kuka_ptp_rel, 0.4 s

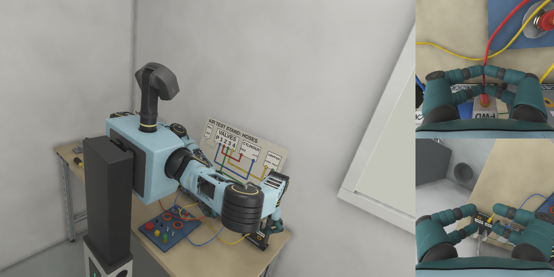R joints 58 121 -67 132 -81 76 73, 270 -450 220, 0 0 -100, -50 87 0, 22, tips 19 -19 109, 19 19 109, -19 19 109, -19 -19 109. L joints 79 -16 -112 75 81 -69 5, 340 -150 44, 5 0 -100, 1 100 0, 0, tips 19 5 110, 19 -8 110, -19 -7 110, -19 7 110. Torso joints 829. Base. Camera -439 -681 856, 72 57 -39, 66 -73 15

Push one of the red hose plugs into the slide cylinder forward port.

R: PTP_REL {A1 -0.05, A2 -0.18, A3 0.04, A4 -0.13, A5 -0.03, A6 0.06, A7 0.05}
R: GRIP(22.2)
L: PTP_REL {A1 -0.24, A2 -0.05, A3 0.10, A4 -1.13, A5 0.20, A6 0.05, A7 -1.08}
L: SET_thumb({thumb_x 0.0, thumb_y -1.0, thumb_z -1.0})
L: SET_index({index_x 0.0, index_y 2.0, index_z -2.5})
L: SET_middle({middle_x 0.0, middle_y 3.0, middle_z -2.5})
L: SET_ring({ring_x 0.0, ring_y -3.1, ring_z -3.0})
